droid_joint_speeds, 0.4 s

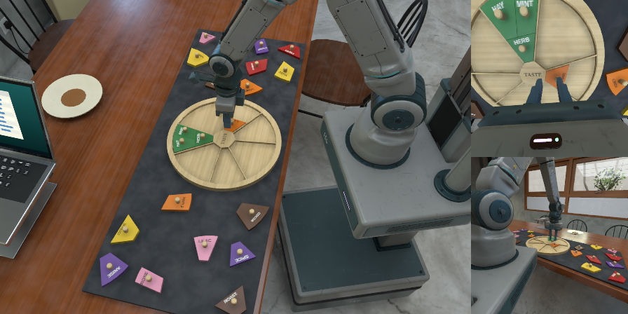R joints 20 28 -5 124 5 27 -13, 432 -167 800, 0 0 -100, -28 -96 0, 28. Torso joints 449. Base. Camera 500 556 1661, -7 -56 -82, -99 13 -1

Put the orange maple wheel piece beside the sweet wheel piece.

[-0.67, 0.10, -0.15, -0.28, 0.13, 0.19, 0.96, 0.58, 0.000, 0.000, 0.000, 0.000]
